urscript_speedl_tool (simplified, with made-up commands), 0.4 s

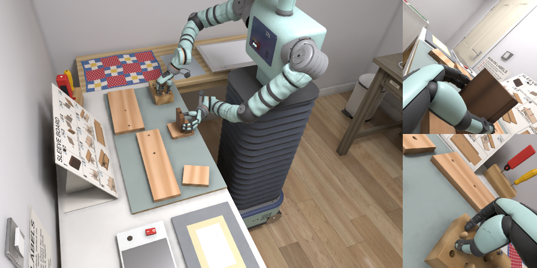R -136 935 1219, 0 100 0, -94 0 -34, 10, tips 12 23 105, 13 55 105, 5 36 62. L -41 933 1019, -93 -7 -37, -37 2 93, 64, tips 13 2 104, 19 -74 106, 4 -75 105. Base. Camera 1867, 3 70 71, 100 -5 0

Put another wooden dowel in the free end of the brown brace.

right: speedl(in_tool([0.000, 0.000, 0.000, 0.00, 0.00, 0.00]), a=5)
right: rq_move(255)
right: set_thumb([0.000, 0.021, 0.000])
right: set_index([-0.001, -0.018, 0.000])
right: set_middle([0.000, 0.000, 0.000])
left: speedl(in_tool([0.000, 0.000, 0.000, 0.00, 0.00, 0.00]), a=5)
left: rq_move(100)
left: set_thumb([0.000, 0.000, 0.000])
left: set_index([0.000, 0.000, 0.000])
left: set_middle([0.000, 0.000, 0.000])
set_base([0.000, 0.000, 0.000])
